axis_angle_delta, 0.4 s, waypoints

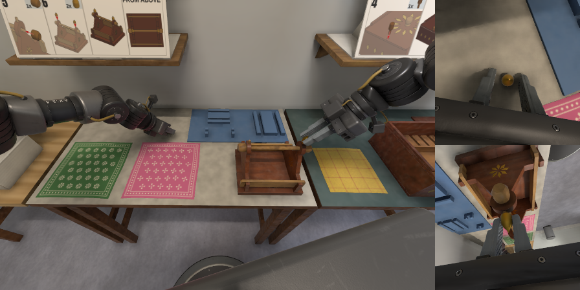R 380 -351 182, 16 55 -82, -96 27 0, 17. L 691 46 18, 40 -41 -82, -71 -70 0, 36. Base. Head -15 50. Camera 125 -20 548, 62 -17 -77, -26 -97 0

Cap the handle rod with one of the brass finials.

right position: 0.0 0.0 -0.7; rotation: -0.64 -0.76 -0.13 0.1; gripper: 0.9
left position: 0.0 0.0 0.1; rotation: 0.32 0.94 0.13 0.1; gripper: 3.2
head: 0.1 -0.1
